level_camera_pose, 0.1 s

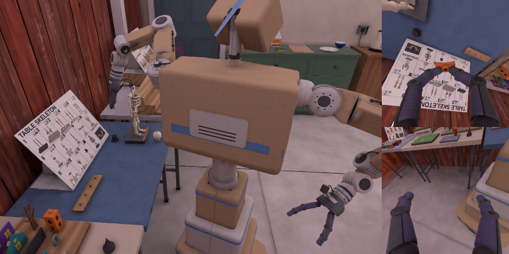R 378 729 543, -78 51 -36, -26 26 93, 126, tips 0 -74 146, 0 74 147. L -404 566 1132, -29 95 -12, 38 0 -93, 11, tips 0 14 146, 0 -13 146. Base. Camera 881, 0 53 85, 100 1 0
R594682386422551464474526593126t500500500i500500500 L399642533471595488538500407011t500500500i500500500 B500500500

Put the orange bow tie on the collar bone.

L402637545470595491529500404000t500495498i500506498
